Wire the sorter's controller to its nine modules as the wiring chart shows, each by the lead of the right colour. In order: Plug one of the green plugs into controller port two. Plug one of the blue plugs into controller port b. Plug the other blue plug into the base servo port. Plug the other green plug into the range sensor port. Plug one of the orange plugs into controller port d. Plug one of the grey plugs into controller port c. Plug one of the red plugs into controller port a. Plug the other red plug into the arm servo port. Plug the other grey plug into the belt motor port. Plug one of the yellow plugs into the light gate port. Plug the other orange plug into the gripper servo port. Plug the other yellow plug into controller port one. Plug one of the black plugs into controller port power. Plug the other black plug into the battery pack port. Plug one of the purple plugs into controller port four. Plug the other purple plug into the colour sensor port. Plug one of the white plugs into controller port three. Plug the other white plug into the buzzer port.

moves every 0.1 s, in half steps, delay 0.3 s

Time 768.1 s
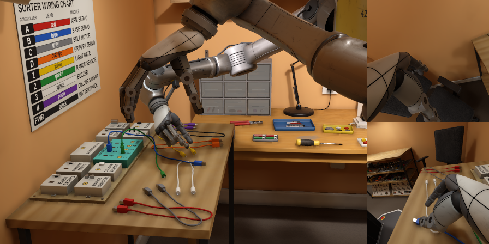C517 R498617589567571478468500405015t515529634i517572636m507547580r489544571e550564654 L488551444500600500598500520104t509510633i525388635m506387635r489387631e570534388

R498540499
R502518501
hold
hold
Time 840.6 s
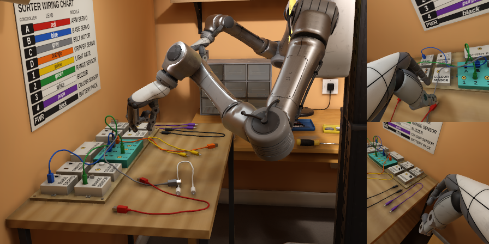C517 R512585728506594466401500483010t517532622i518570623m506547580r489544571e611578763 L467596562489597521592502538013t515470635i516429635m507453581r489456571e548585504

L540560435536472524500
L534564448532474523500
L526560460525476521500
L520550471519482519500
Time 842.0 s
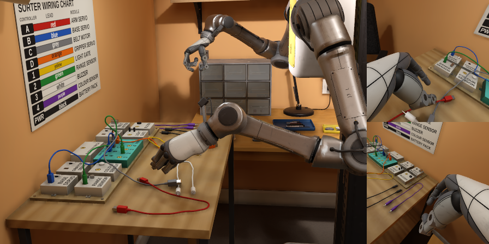C517 R512586728506594466401500483010t517532622i518570623m506547580r489544571e611578763 L480615539451570551573500569013t515470634i516429635m507453581r489456571e607604514

L451506553t500497499i500501500e436528534
L436524567t501490498i501507499m500500498r500500499e424536551
L442544563500498500500t500499500i500499500m500500499r500501500e439534558
L466562539t500494499i500505499m500500499r500500499
L489568515t499504501i499498501m500500501r500500501
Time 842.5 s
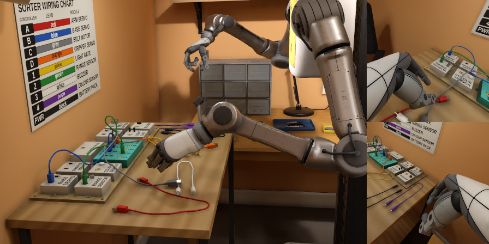C517 R512585728506594466401500483010t517532622i518570623m506547580r489544571e611578763 L475615545451570551573500569011t515469634i516429635m507453581r489456571e601607518

L503558499500500500500
L506540496
L504520495i500499500
Lt500501500
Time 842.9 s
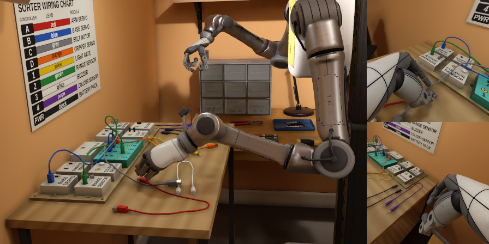C517 R511586728506594466401500483010t517532622i518570623m506547580r489544571e611578763 L467627554451571551572500569004t516464634i517433635m507453579r489456570e594612527

hold
hold
Lt500498500i499501500
Lt501495500i500504500
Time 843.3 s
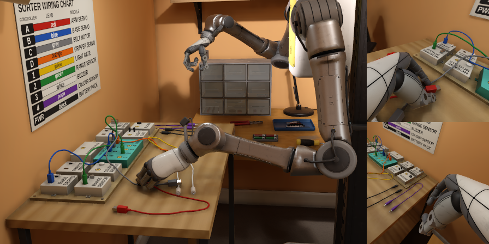C517 R512586728506594466401500483010t517532622i518570623m506547580r489544571e611578763 L467632553451571551572500569009t516468634i517431635m507453580r489456571e596613529

hold
Lt501496500i501505500
Lt501496500i501506500
Li500507499
Lt500498500i500507499
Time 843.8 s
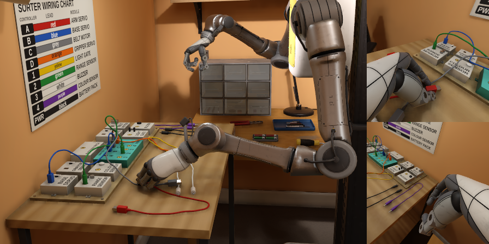C517 R512586728506594466401500483010t517532622i518570623m506547580r489544571e611578763 L467632553451571551572500569004t516463634i517433636m507453580r489456571e596613529

Lt502484494i503519493m500500498r500500499
Lt504468485i507534483m500500496r500500497
Lt506456475i509544472
Lt506457476m500500497r500500497
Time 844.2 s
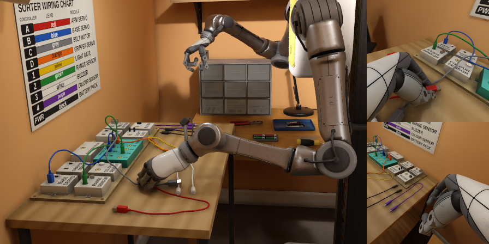C517 R512586728506594466401500483010t517532622i518570623m506547580r489544571e611578763 L467632553451571551572501569001t516462635i517436636m507453580r489456571e596613529

L503494499t506458476m500500497r500500497
L503484499t506458476m500500497r500500497
L501470498t505459476m500500497r500500497
L501460498t505459477m500500497r500499497
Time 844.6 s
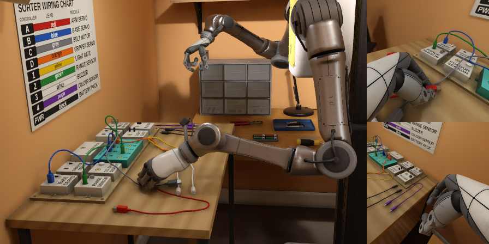C517 R512586728506594466401500483010t517532622i518570623m506547580r489544571e611578763 L467632553451571551572500569000t517459634i517437636m507453576r489456568e596613529

L501458498t505459477m500500497r500499497
L502464501t505459477m500500497r500499497
L502478501t505459477m500500497
Lt505459477m500499497r500499498
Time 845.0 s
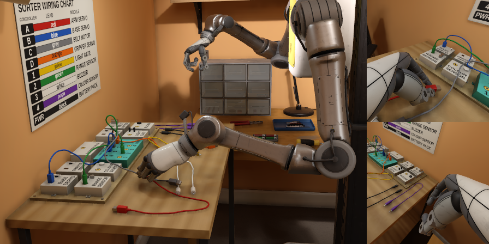C517 R512586728506594466401500483010t517532622i518570623m506547580r489544571e611578763 L467626553451571551572500569000t517458633i517436636m507453572r489456564e595612528

L501498498t505459477
Lt505460477r500499499
Lt505460477
Lt505460477
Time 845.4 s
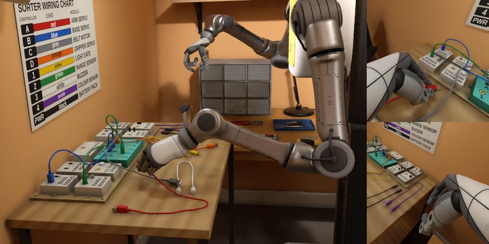C517 R512586728506594466401500483010t517532622i518570623m506547580r489544571e611578763 L467622553451571551572500569000t517458633i517436636m507452568r489455561e594612527

Lt505460477
Lt505460477
Lt505460477
Lt505460477
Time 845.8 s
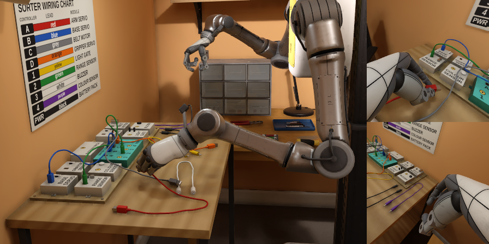C517 R512586728506594466401500483010t517532622i518570623m506547580r489544571e611578763 L467622553451571551572500569000t517458633i517436636m507452568r489454560e593612527

Lt505460477
L499488502495504496500t505460477e482490477
L494472504487512489500t505460477
L487454508476518482500t505460477
L483442513469524477500t505460477
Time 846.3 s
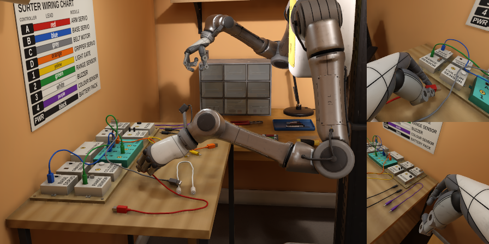C517 R512586728506594466401500483010t517532622i518570623m506547580r489544571e611578763 L467622553451571551572500569000t517458633i517436636m507452568r489454560e593612527

L481432519464528474500t505460477
L480430523460532474500t505460477
L476434528457532476500t505460477
L472438533457530478500t505460477
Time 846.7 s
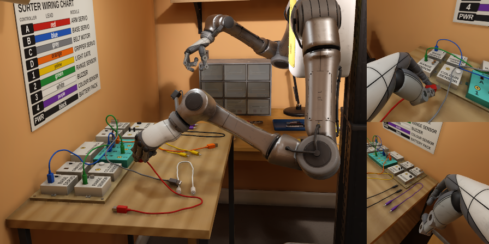C517 R512586728506594466401500483010t517532622i518570623m506547580r489544571e611578763 L465614555467584543581502559000t517458633i517436636m507452568r489454560e581606516

L468446540456530479500t505460477
L464456545455530483500t505460477
L460466550454530487500t505460477
L459476554455530490500t505460477e397444540
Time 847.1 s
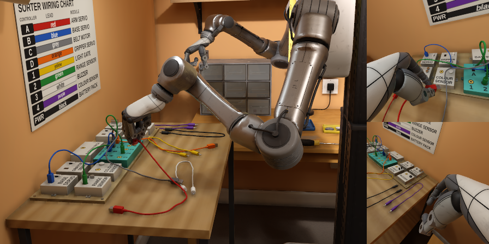C517 R512586728506594466401500483010t517532622i518570623m506547580r489544571e611578763 L460602561489597520592502540000t517458633i517436636m507452568r489454560e554593509

L458482558454530491500t505460477e405448547
L461488557456528494500t505460477e415454554
L460494558454528498500t505460477e426460558
L461496557456528500500t505460477
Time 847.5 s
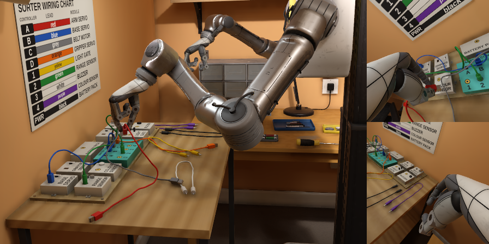C517 R512586728506594466401500483010t517532622i518570623m506547580r489544571e611578763 L452596570499599488598503518000t517458633i517436636m507452568r489454560e531581514

L462504557455528502500t505460477
L466514554454528504500t505460477
L466534552460526506500t505460477
L468560546471520505500t505460477
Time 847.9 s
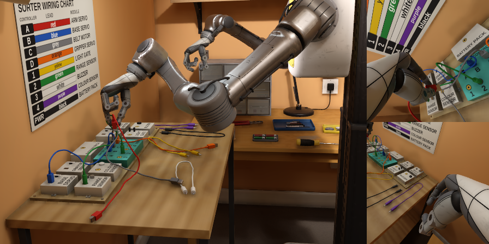C517 R512586728506594466401500483010t517532622i518570623m506547580r489544571e611577763 L443595581495590456600504497000t517458633i517436636m507452568r489454560e515572526

L476576534482514505500t505460477
L485580520490510505500t505460477e503522528
L494572511494508504500t505460477e507520517
L499556504497506503500t505460477
